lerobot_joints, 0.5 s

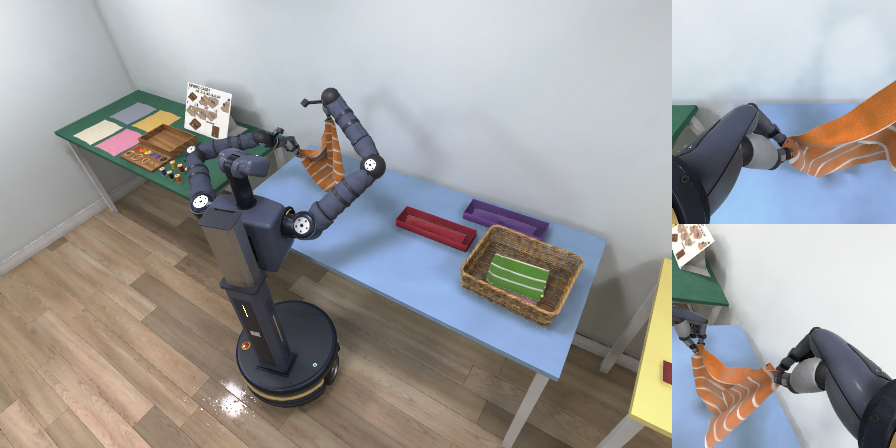R joints 135 44 -89 88 100 -76 27, 544 -169 465, 23 10 -97, 89 37 25, 0, tips 14 38 126, 17 51 126, 6 45 63, -11 43 56, -22 42 51. L joints 104 40 -90 106 72 -53 88, 582 24 232, 5 -57 -82, -100 -2 -5, 0, tips 13 -40 125, 17 -51 125, 7 -45 63, -10 -43 56, -22 -42 51. Torso joints 579. Base. Camera -918 -794 1336, 66 30 -69, 32 -94 -10
{"right_j1.pos": 134.9, "right_j2.pos": 44.3, "right_j3.pos": -89.1, "right_j4.pos": 88.0, "right_j5.pos": 100.3, "right_j6.pos": -75.7, "right_j7.pos": 27.4, "right_grip.pos": 0, "right_thumb_x.pos": 13.8, "right_thumb_y.pos": 38.1, "right_thumb_z.pos": 125.6, "right_index_x.pos": 16.6, "right_index_y.pos": 51.1, "right_index_z.pos": 125.5, "right_middle_x.pos": 6.4, "right_middle_y.pos": 45.0, "right_middle_z.pos": 62.8, "right_ring_x.pos": -10.5, "right_ring_y.pos": 43.2, "right_ring_z.pos": 55.7, "right_little_x.pos": -22.0, "right_little_y.pos": 41.8, "right_little_z.pos": 50.9, "left_j1.pos": 103.7, "left_j2.pos": 39.9, "left_j3.pos": -89.8, "left_j4.pos": 106.0, "left_j5.pos": 71.7, "left_j6.pos": -53.2, "left_j7.pos": 88.2, "left_grip.pos": 0, "left_thumb_x.pos": 13.2, "left_thumb_y.pos": -40.1, "left_thumb_z.pos": 124.8, "left_index_x.pos": 16.6, "left_index_y.pos": -50.9, "left_index_z.pos": 125.5, "left_middle_x.pos": 6.5, "left_middle_y.pos": -44.8, "left_middle_z.pos": 62.9, "left_ring_x.pos": -10.4, "left_ring_y.pos": -42.8, "left_ring_z.pos": 55.8, "left_little_x.pos": -21.9, "left_little_y.pos": -41.8, "left_little_z.pos": 50.9, "t1.pos": 579.4, "forward.pos": 0.0, "left.pos": 0.0, "turn_left.pos": 0.0}

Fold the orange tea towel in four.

{"right_j1.pos": 134.9, "right_j2.pos": 44.3, "right_j3.pos": -89.1, "right_j4.pos": 88.0, "right_j5.pos": 100.3, "right_j6.pos": -75.7, "right_j7.pos": 27.4, "right_grip.pos": 0, "right_thumb_x.pos": 15.6, "right_thumb_y.pos": 53.3, "right_thumb_z.pos": 120.8, "right_index_x.pos": 18.5, "right_index_y.pos": 38.7, "right_index_z.pos": 120.9, "right_middle_x.pos": 6.4, "right_middle_y.pos": 44.7, "right_middle_z.pos": 62.9, "right_ring_x.pos": -10.7, "right_ring_y.pos": 43.5, "right_ring_z.pos": 55.4, "right_little_x.pos": -21.3, "right_little_y.pos": 41.0, "right_little_z.pos": 51.2, "left_j1.pos": 103.7, "left_j2.pos": 40.0, "left_j3.pos": -89.8, "left_j4.pos": 106.0, "left_j5.pos": 71.7, "left_j6.pos": -53.2, "left_j7.pos": 88.2, "left_grip.pos": 0, "left_thumb_x.pos": 15.9, "left_thumb_y.pos": -53.8, "left_thumb_z.pos": 120.3, "left_index_x.pos": 18.4, "left_index_y.pos": -38.7, "left_index_z.pos": 121.0, "left_middle_x.pos": 6.5, "left_middle_y.pos": -44.9, "left_middle_z.pos": 63.0, "left_ring_x.pos": -10.6, "left_ring_y.pos": -43.1, "left_ring_z.pos": 55.6, "left_little_x.pos": -21.5, "left_little_y.pos": -41.7, "left_little_z.pos": 50.9, "t1.pos": 579.4, "forward.pos": 0.0, "left.pos": 0.0, "turn_left.pos": 0.0}
